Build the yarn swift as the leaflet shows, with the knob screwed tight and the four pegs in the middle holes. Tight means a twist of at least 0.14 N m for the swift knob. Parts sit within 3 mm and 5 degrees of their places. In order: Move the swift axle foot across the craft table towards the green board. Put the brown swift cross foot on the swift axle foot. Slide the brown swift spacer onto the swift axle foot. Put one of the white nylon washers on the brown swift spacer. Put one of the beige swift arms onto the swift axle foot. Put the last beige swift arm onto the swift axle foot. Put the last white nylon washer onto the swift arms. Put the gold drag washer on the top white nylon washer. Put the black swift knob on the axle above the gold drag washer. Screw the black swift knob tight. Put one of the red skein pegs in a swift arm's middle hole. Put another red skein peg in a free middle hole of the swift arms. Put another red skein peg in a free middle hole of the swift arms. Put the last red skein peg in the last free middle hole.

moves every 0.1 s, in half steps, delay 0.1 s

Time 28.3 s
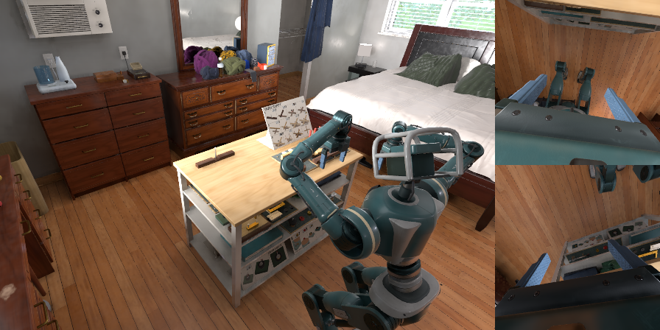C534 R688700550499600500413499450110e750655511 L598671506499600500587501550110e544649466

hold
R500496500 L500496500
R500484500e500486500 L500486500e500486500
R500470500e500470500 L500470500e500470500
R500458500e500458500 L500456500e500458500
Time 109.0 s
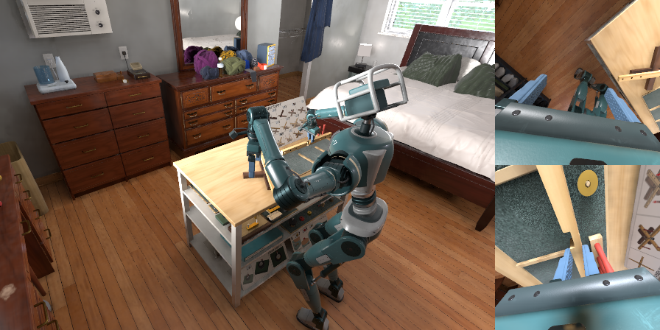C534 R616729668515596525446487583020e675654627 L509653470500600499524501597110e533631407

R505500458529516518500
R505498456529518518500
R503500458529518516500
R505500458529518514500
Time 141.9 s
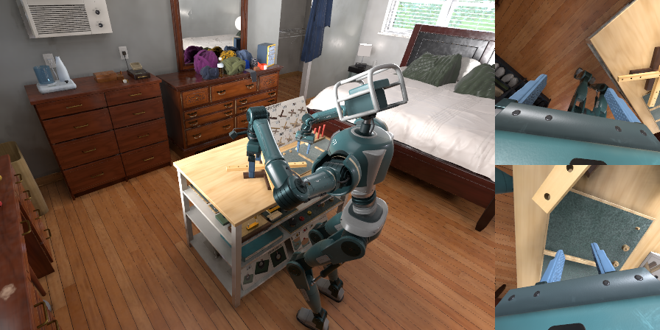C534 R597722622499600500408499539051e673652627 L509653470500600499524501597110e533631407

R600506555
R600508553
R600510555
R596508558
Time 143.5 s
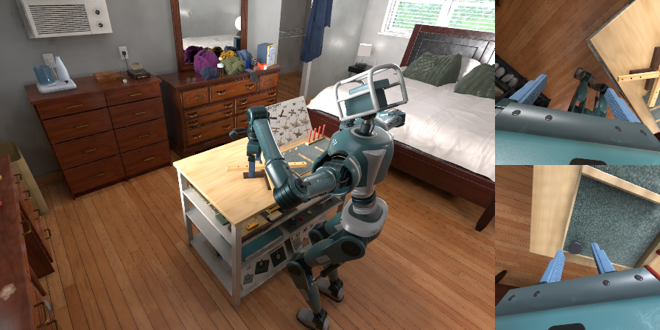C534 R676729666499600500408499539051e711655603 L509653470500600499524501597110e533631407

hold
hold
hold
hold
hold
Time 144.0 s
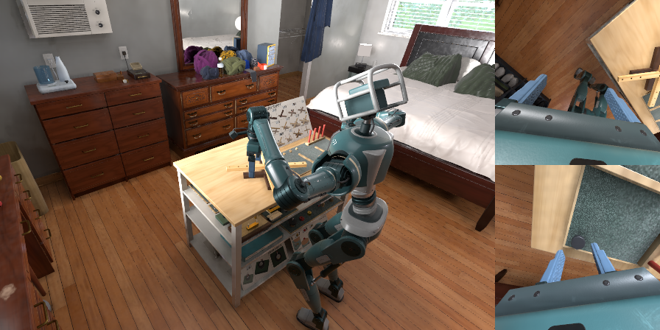C534 R677729667499600501408499539051e711655603 L509653470500600499524501597110e533631407

hold
R498500500
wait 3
R500530502e494506504
R500560504e483506519
R498566504e483502517
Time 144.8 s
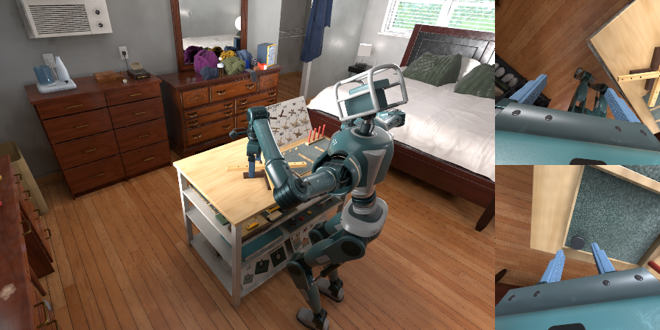C534 R677733667499600500408499539051e710656605 L509653470500600499524501597110e533631407

R498552502
R500530500
R500514500
hold
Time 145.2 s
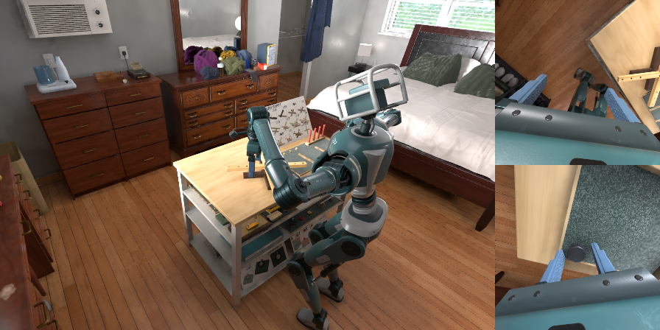C534 R676742668499600501408499539051e707656607 L509653470500600499524501597110e533631407

hold
R502500500500500500460
R502500500500500500460
R500500500500500500460
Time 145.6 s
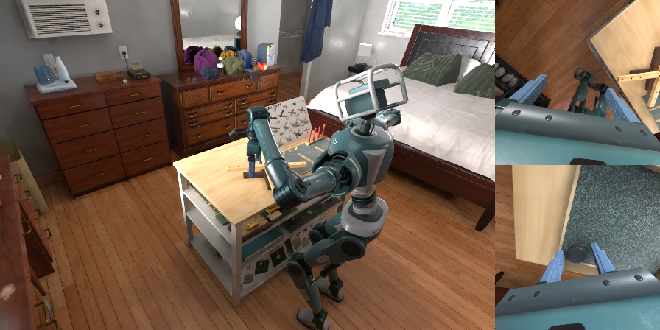C534 R676742668499600501408499539043e707656607 L509653470500600499524501597110e533631407

R500500500500500500462
hold
hold
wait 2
R494462494
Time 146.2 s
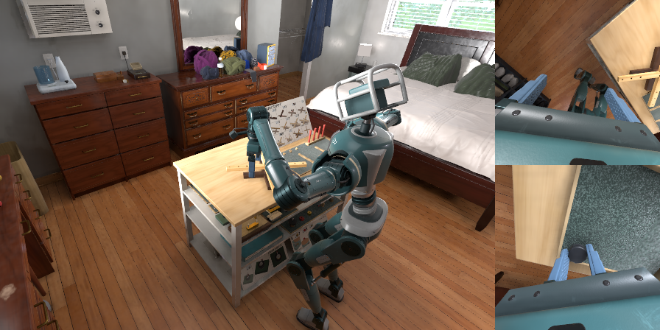C534 R676742668499600501408499539033e707656607 L509653470500600499524501597110e533631407

R481428487500498500500
R458434477500486500500
R438464466500474498500
R417484456498466498500e492506507
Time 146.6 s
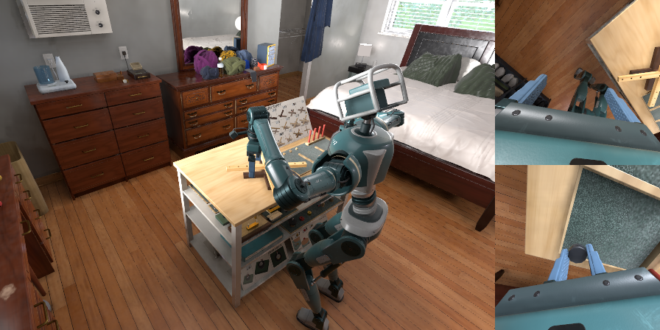C534 R671731664499600501406499533033e710655605 L509653470500600499524501597110e533631407

R406488446498464500500e489504513
R400488443500464502500e481498519
R400488441500464500500e476494526
R402488443500464500500e468496530
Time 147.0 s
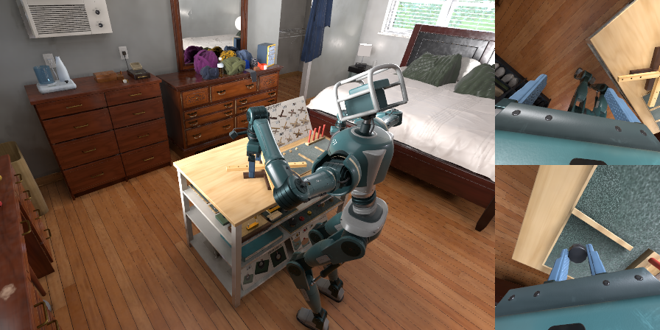C534 R651729653500600501400499507033e706655608 L509653470500600499524501597110e533631407

R404488442498464500500
R402486443498464502500
R402488445500464500500
R402490447500464500500
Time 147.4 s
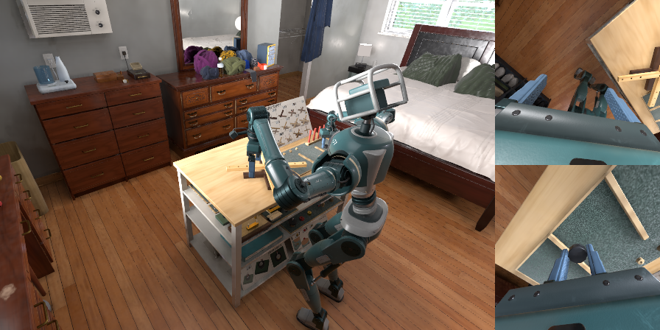C534 R630726641499600500402500481033e697654616 L509653470500600499524501597110e533631407

R402490449498464500500
R400488451498464502500
R401486453500464502500e412486538 Le500500500
R398484449500464500500
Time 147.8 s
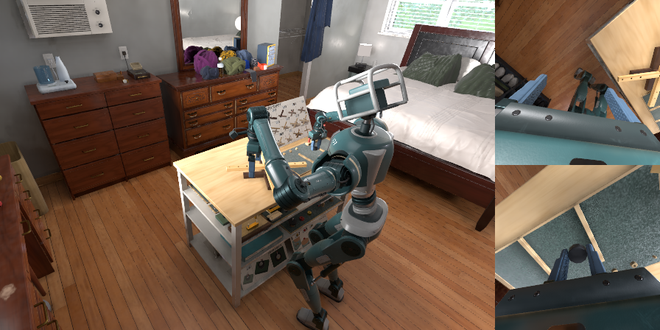C534 R610724630500600500410499456033e680653625 L509653470500600499524501597110e533631407

R400484445500464500500
R402486445500464500500
R404486448500464502500
R404488450500464502500
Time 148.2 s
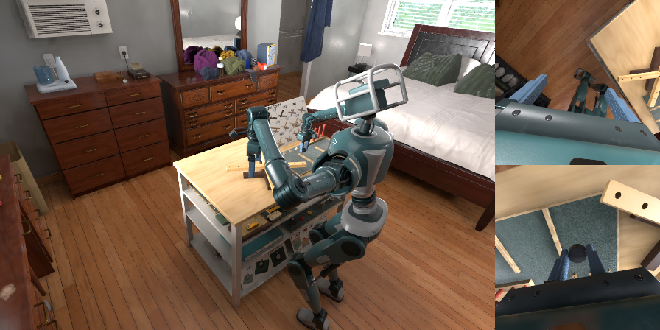C534 R589720619500600500425500434033e658650630 L509653470500600499524501597110e533631407

R406490448498464500500e398492499
R406488444500464500500e395488491
R406486442500464502500e397488483
R406488440500464502500
